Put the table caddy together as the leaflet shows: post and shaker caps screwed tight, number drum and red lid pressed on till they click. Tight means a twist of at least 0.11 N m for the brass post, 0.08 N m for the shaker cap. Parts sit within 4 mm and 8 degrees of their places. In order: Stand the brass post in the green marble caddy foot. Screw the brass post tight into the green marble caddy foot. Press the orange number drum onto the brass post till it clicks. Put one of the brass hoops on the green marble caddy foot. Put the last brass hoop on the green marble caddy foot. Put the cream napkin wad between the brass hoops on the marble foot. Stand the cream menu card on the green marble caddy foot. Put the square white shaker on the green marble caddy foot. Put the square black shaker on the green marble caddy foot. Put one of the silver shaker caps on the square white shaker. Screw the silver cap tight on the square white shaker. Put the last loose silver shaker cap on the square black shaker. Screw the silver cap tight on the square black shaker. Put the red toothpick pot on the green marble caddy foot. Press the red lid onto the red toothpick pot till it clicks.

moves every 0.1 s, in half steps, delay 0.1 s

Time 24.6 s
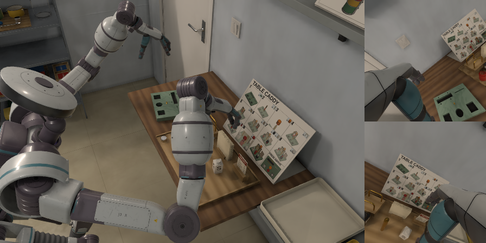C543 R534717475500600500596500527119t521487652i530630654m506630655e498737381 L464707600500600500404500472119t521514652i530370654m506370654e368739615

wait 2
Li501500500m501500500
Li503500500m502500500
Lm503500500
Li502499500
hold
Li501500500
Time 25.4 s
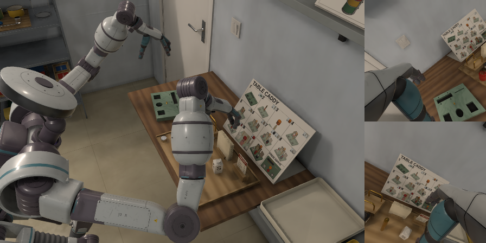C543 R534717475500600500596500527119t521487652i530630654m506630655e498737381 L464707600500600500404500472119t521514652i533370654m509370654e368739615

hold
Li500503501
R503500489e498492482 L507502487t500497501i500506501m500504500e501494501
R510500470e495480453 L519504469t500493501i500509501m500507500e503484503
R515496448e492466425 L532508447t500490501i500510500m500510500e501470504
R519494429e485456404 L540512427t500490501i500510500m500510500e506462506
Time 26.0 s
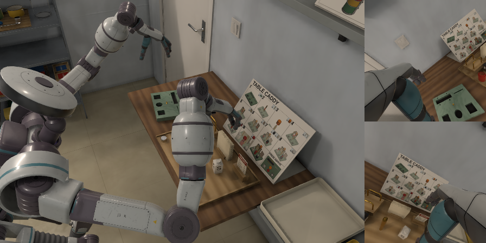C543 R535717471500600500596500527119t521487652i530630654m506630655e497733373 L467708596500600500404500472111t521508653i533379655m509375654e369735616

R519492418e476446387 L547516417500502500500t500490500i500510500m500511500e516460504
R520492411e466444383 L553518417t500490500i500510500m500511500e537474500
R522492406e464466397 L554520416t500490500i500510500m500511500e556492491
R523496405e464494414 L554522413499502499500t500490500i500510500m500511500e559492488
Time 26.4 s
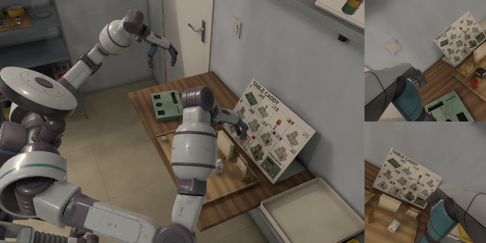C543 R539716453500600499596500527119t521487652i530630654m506630655e491723349 L477712579499600501404500473084t522495653i533392655m509389654e377730615

R522496404e462504424 L554524410t500490500i500511500m500511500e565496485
R520492402e461502428 L551528413499502499500t500490500i500511500m500511500e575508478
R516488404 L550530412t500491500i500511500m500510500e572510475
R516488406 L551530413t500491500i500511500m500510500e562492480
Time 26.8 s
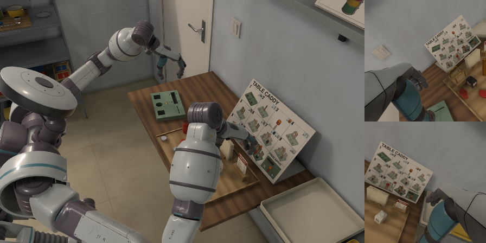C543 R544715432500600500596500527119t521487652i530630654m506630655e483723334 L489717560500600500403500474058t522483654i533406655m509404655e393730611

R513488407 L553530412501502499500t500491500i500506500m500510500e566492475
R510490404 L557530413t500490500i500504500m500505500e580506464
R506488402 L558532412499502499500t500500499m500501500e580514458
R505488404 L556534412499502499500t500493499i500506499m500504499e576516457
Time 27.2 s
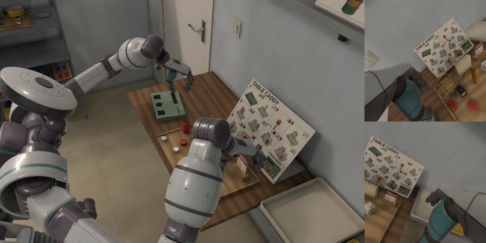C543 R546712412500600500596500527119t521487652i530630654m506630655e473723321 L501724541500600500403500475038t522472654i533415655m509414655e409730603

R502484407 L553536412t500499500i500501500m500502500e574516453
R499482409 L554536413500502500500t500496500e574516450
R493480410 L556534412t500494499i500502499m500503499e572514447
R489484408 L553534412t500498500i500499500m501500500e569514444
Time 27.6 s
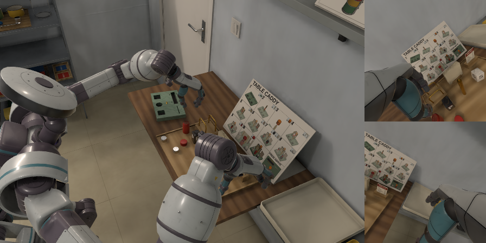C543 R546709392500600500596500527119t521487652i530630654m506630655e463721310 L512732522499600500403499477033t522469653i533417655m509416654e425733592

R483484411 L547530415500502497500m500499500e560512447
R476484418 L542526423
R474482432 L536520437
R474484449 L531516452t500501500
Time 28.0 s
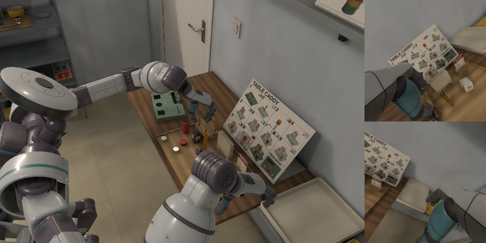C543 R542705373500600500596500527119t521487652i530630654m506630655e452719300 L522738504500600500403500477032t521468653i533416655m509415654e437735581

R481492471 L521510470
R494496489 L508504489500502500500
hold
hold
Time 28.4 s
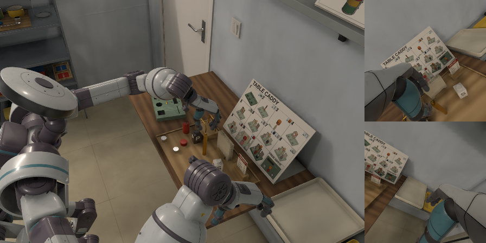C543 R539703368500600500596500527119t521487652i530630654m506630655e449719298 L526739499500600500402500478033t521469653i533416655m509415654e440736578

R500500500 L500504500
L500524497
L501548499
L500566500e483532509
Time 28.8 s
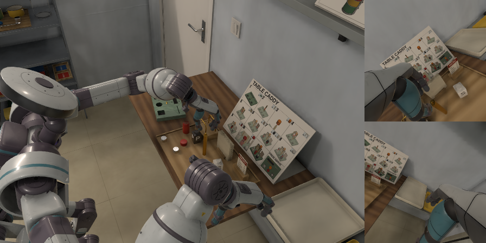C543 R539703368500600500596500527119t521487652i530630654m506630655e449718298 L526743499500600500402500478033t521469653i533416655m509415654e439739578

L497572503e479534510
L497558503e482530507
L497542500e487522504
L500520497
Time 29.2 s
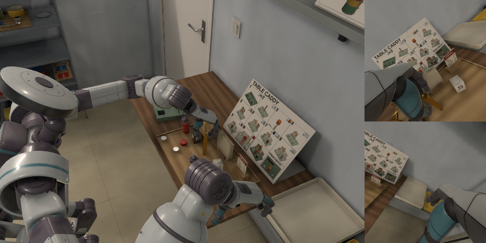C543 R539703368500600500596500527119t521487652i530630654m506630655e449718298 L526756499500600500402500478033t521469653i533416655m509415654e436745580

hold
hold
hold
Lt500497500i500504500m500503500
Lt500495500i500505500m500504500
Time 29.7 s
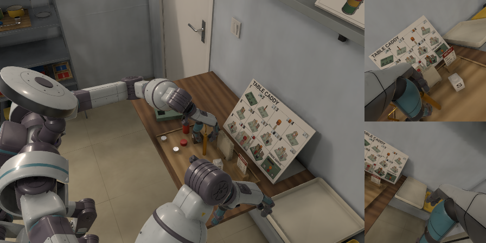C543 R539703368500600500596500527119t521487652i530630654m506630655e449718298 L526758499500600500402500478033t521469653i533416655m509415654e435745580

Li500506500m500504500
Lt500496500i500506500m500504500
Lt500497500i500506500m500504500
Lt500497500i500506500m500504500
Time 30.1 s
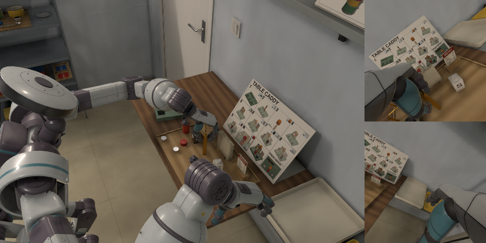C543 R539703368500600500596500527119t521487652i530630654m506630655e449718298 L526758499500600500402500478021t522463653i533424655m509421654e435745580

Lt500496500i500506500m500504500
Lt500496500i500506500m500504500
Lt500496500i500502499m500504500
Lt500501500m500504500
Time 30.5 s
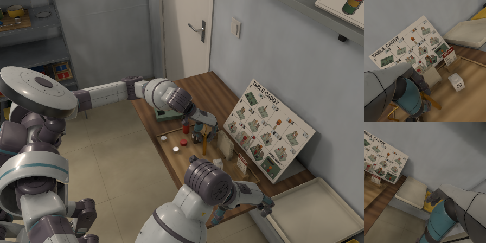C543 R539703368500600500596500527119t521487652i530630654m506630655e449718298 L526758499500600500402500478013t522460653i534429656m509426654e435745580

Li500500499m500505500
Lm500505500
Lm500505500
Lm500505500
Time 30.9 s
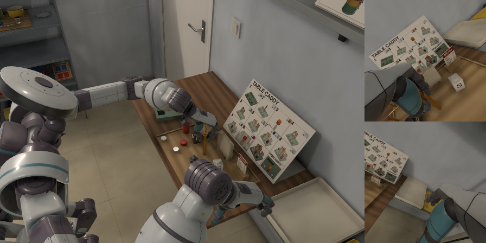C543 R539703368500600500596500527119t521487652i530630654m506630655e449718298 L526758499500600500402500478011t521461653i534429654m509431655e435745580

Lt500495499i499501500m500500499
Lt500491498i499503499m500501498
L500500503t500491498
L500498503t500491498i499505499m500503499
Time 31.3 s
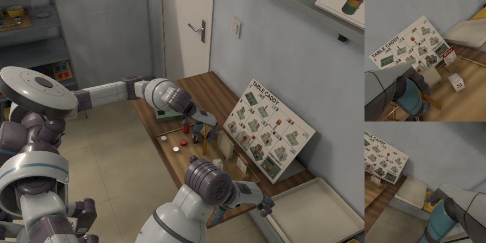C543 R539703368500600500596500527119t521487652i530630654m506630655e449718298 L526758499500600500402500478009t522459653i533429655m509432654e435745580

Lt501490497i499505498m500504498
L499498499i499506498m500505498
Lt501489497i499507498m499506498
L500490500
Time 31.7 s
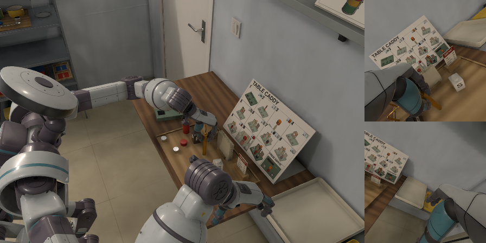C543 R539703368500600500596500527119t521487652i530630654m506630655e449718298 L526758499500600500402500478008t521458653i534429655m509432654e435745580

L501474501
L500450503500498500500
L499428507500496500500t501488497
L490418518500490500500t501487496i498508497m500505497e509450508
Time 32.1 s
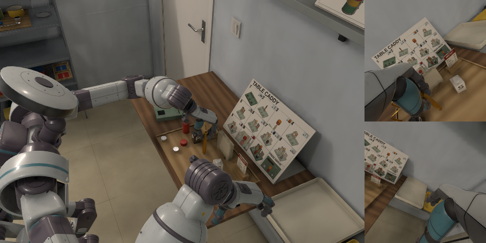C543 R539703368500600500596500527119t521487652i530630654m506630655e449718298 L526751500500600500403500477007t521458653i534429655m508433654e437741579

L479418536500478500500t501485496i498509497m500506497e493416530
L469426554500470500500t502484495e474390547
L460434567500466500500e457382553
L456450577500464500500i498510496e444386552
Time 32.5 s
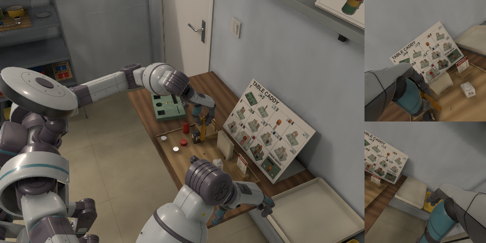C543 R539703368500600500596500527119t521487652i530630654m506630655e449718298 L521735509501600500408500461006t522458653i534429655m509434654e433720587

L458462585500464500500e434394550
L460470590500464503500e430402546
Re500502500 L459474591500464503500e428410539
L456476588500462500500e428422533
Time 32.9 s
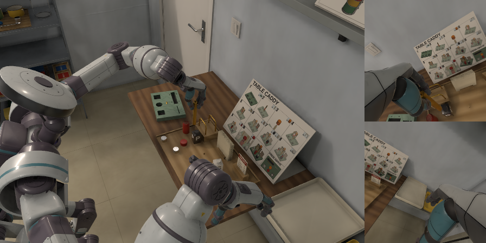C543 R539703368500600500596500527119t521487652i530630654m506630655e449718298 L512727527500600500422500437006t522458653i534429655m509434654e417699598

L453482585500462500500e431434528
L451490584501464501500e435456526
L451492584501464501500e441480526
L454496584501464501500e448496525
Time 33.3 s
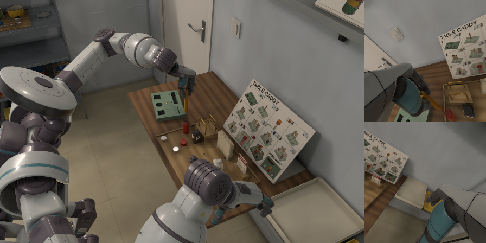C543 R539703368500600500596500527119t521487652i530630654m506630655e449719298 L502724546501600500442500418006t522458653i534429655m509434654e403690604

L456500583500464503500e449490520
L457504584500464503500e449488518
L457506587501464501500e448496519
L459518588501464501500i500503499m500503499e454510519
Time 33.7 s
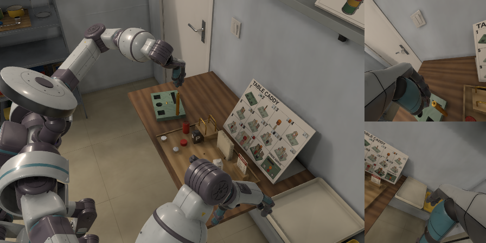C543 R539703368500600500596500527119t521487652i530630654m506630655e449719298 L492725564500600499466499406000t522449650i532435653m508438652e391689609

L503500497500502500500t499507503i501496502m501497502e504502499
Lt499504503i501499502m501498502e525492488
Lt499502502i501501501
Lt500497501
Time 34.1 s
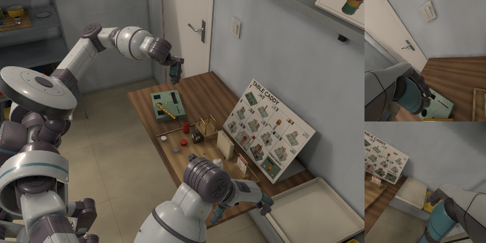C543 R539703368500600500596500527119t521487652i530630654m506630655e449719298 L491725566501600499469499405000t522453653i534433655m509436654e391688609

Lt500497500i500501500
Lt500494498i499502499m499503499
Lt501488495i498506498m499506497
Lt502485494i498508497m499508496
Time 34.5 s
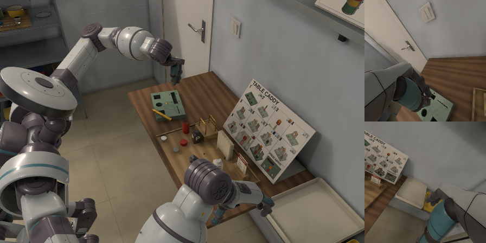C543 R539703368500600500596500527119t521487652i530630654m506630655e449719298 L491725566501600499469499405000t522450653i533436654m509436654e391688609

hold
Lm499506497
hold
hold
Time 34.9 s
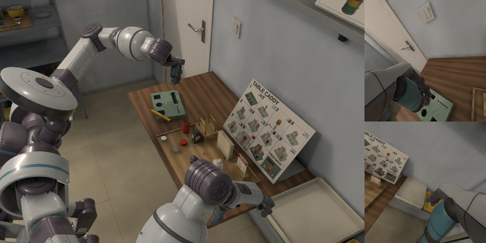C543 R539703368500600500596500527119t521487652i530630654m506630655e449719298 L491725566500600499469500405000t522448652i533437654m509438653e391688609

hold
Lm499504498
Lt501493498i500497501m499506496
Lt499515504i501478505m498513482
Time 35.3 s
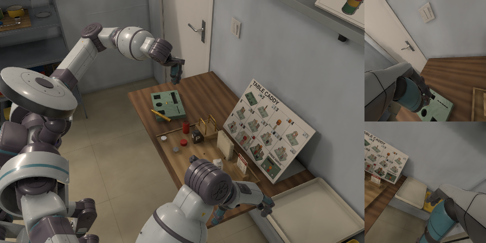C543 R539703368500600500596500527119t521487652i530630654m506630655e449719298 L491725566500600499469500405000t522448652i533436654m508438653e391688609

Lt498543504i495456504m498515460
Lt498550502i490446499m499507450
Lt501542498i492464497m502495462
Lt502525496i493477494
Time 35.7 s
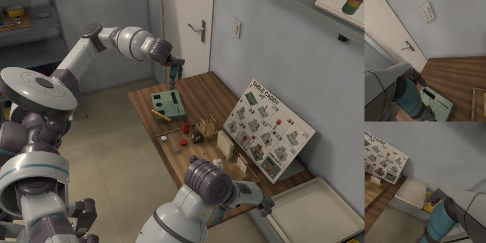C543 R539703368500600500596500527119t521487652i530630654m506630655e449719298 L491725566500600499469500405062t521497656i526381656m507449600e391688609

Lt501517496
Li497493497m500499498
hold
hold
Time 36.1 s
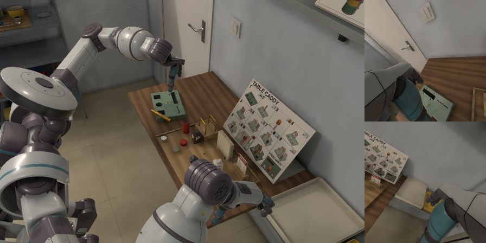C543 R539703368500600500596500527119t521487652i530630654m506630655e449719298 L491725566500600499469500405083t522514652i522376654m508446593e391688609

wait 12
L487490502500502500500t500493501i500502500
L472486503500504500500t500489501i500505500
L455512506500510500500t500487501i500507499
L442546508500518500500t499489500i499506498
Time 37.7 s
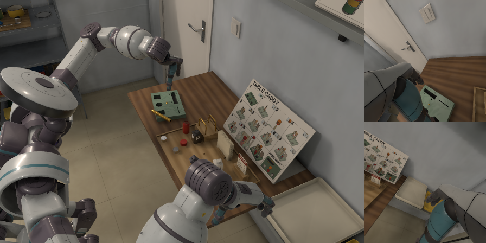C543 R539703368500600500596500527119t521487652i530630654m506630655e449719298 L487723566501600500466500406070t522505653i522384656m508446593e386690611

L435570512500522500500t499489500
L434580513500524500500t500489500i500505499e404544529
L432586512499524501500t501491498i500507500
L434586511497524500500t501490492i500509496
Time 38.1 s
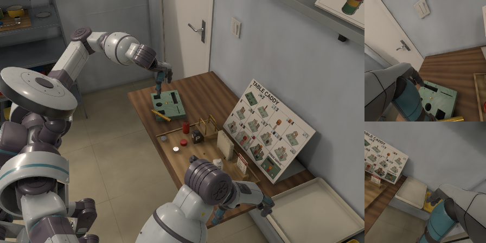C543 R539703368500600500596500527119t521487652i530630654m506630655e449719298 L473739569500600500451500413053t521491653i521390654m508446593e367700617

L446586509497524500500t502489484i501510490
L462580510500522500500t502490483i502510485
L479570507500514500500t502493489i503509486
L489556503499508499500t500493495i502509491
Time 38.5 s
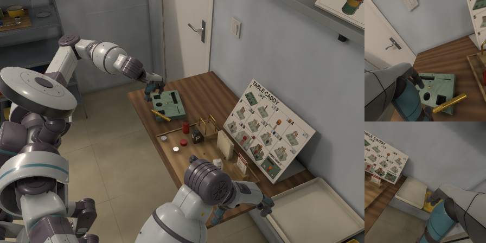C543 R539703368500600500596500527119t521487652i530630654m506630655e449719298 L463757571500600500437500422031t524477636i523405641m508446593e352709618

L494532500t500494498i501503496
L499510501500500500500t500498499i501503499
Lt500501500i500504500
Lt500500501
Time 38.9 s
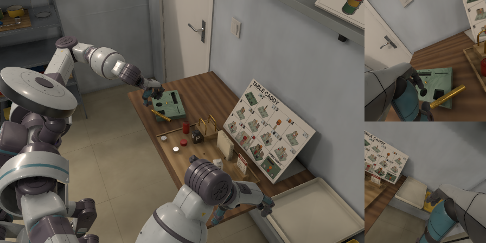C543 R539703368500600500596500527119t521487652i530630654m506630655e449719298 L462762571500600500436500423023t524471633i525411635m508446593e350711618

L500500500t500501500i500501500
L500504500t500496499i500503499m500500498
L497516500t500497500i500501500m501500500
L496532501t500498499i500503499m500500499
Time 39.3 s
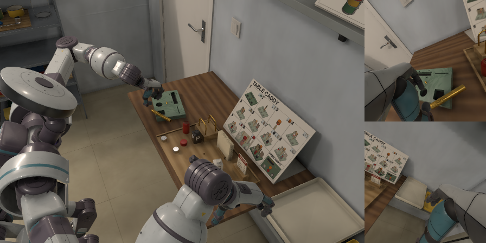C543 R539703368500600500596500527119t521487652i530630654m506630655e449719298 L462763571500600500436500423020t524470633i525415635m508446592e350711619

L496546504t500499500i500499500m500500501
L499556504e496506501
L499556501t500500501
L497548500
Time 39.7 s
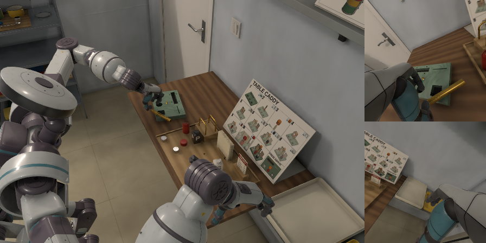C543 R539703368500600500596500527119t521487652i530630654m506630655e449719298 L461773572500600500436500423018t524468633i525415635m508446593e349713619

L496540499
L499528499
L500514500
hold
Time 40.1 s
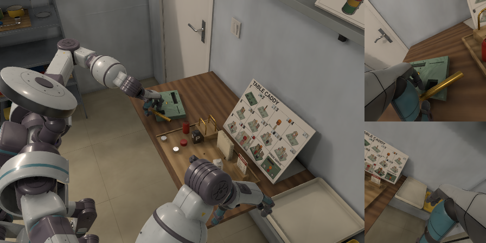C543 R539703368500600500596500527119t521487652i530630654m506630655e449719298 L461781571500600500436500423018t524469634i525415635m508446593e350714619

L500500500
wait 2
L500502500
L500504500
L499506499
